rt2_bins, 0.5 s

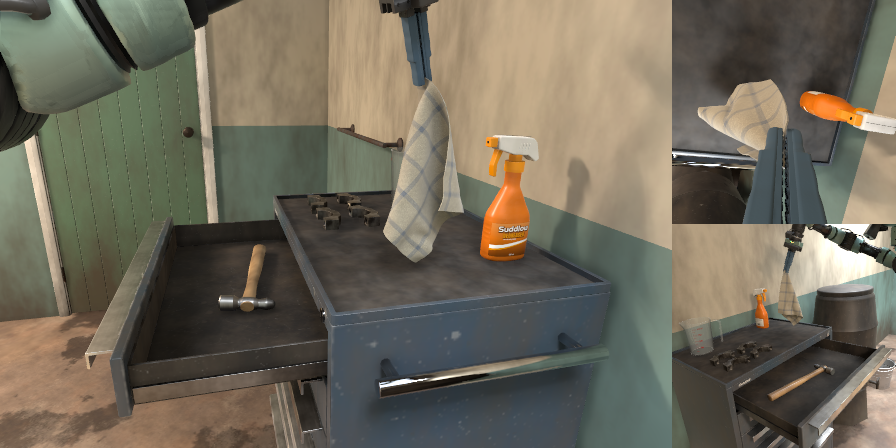R 501 351 425, 31 19 -93, 93 13 34, 2. Camera 205 -278 405, 24 92 -30, 97 -25 2

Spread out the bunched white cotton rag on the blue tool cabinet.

0 99 80 129 126 153 64 254
